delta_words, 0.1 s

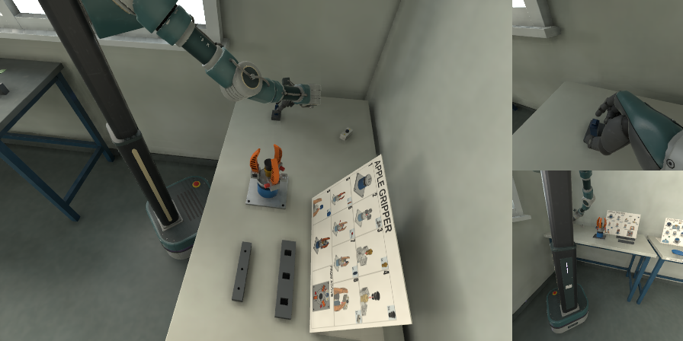R 88 792 960, -57 82 8, 15 0 99, 25, tips 15 19 124, 15 74 125, 6 43 75, -10 40 66, -21 39 59. Base. Camera 1653, -1 79 61, 100 1 0

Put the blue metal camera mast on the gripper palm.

R down 4 tipaway 0 open 1t500500500i499500500m500500499r499500499l500500500 B500500500
